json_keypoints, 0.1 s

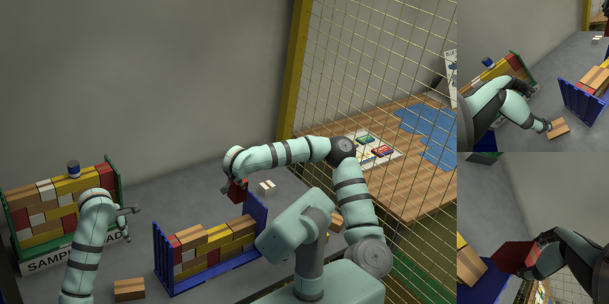R 526 -116 278, 1 -46 -89, 100 0 1, 45, tips 13 10 105, 18 67 105, 4 67 106. L 498 263 276, -13 -30 -95, -98 20 7, 63, tips 13 -1 105, 18 -77 106, 3 -77 105. Base. Camera -393 556 1188, 67 -46 -58, -53 -84 5
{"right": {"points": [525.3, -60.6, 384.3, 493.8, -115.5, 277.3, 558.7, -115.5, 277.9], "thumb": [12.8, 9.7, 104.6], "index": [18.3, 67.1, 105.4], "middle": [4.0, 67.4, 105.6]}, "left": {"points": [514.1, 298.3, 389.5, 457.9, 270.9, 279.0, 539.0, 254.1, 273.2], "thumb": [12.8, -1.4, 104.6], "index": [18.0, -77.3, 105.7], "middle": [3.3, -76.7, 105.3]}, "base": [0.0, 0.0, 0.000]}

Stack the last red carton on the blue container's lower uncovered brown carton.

{"right": {"points": [500.5, -69.6, 351.1, 475.6, -123.9, 244.1, 525.6, -123.9, 244.2], "thumb": [13.9, 27.2, 102.4], "index": [17.7, 56.4, 104.2], "middle": [4.1, 60.6, 104.4]}, "left": {"points": [514.2, 297.0, 389.8, 458.1, 269.9, 279.1, 539.2, 253.0, 273.3], "thumb": [12.8, -1.6, 104.6], "index": [17.9, -76.7, 105.6], "middle": [3.3, -76.0, 105.3]}}
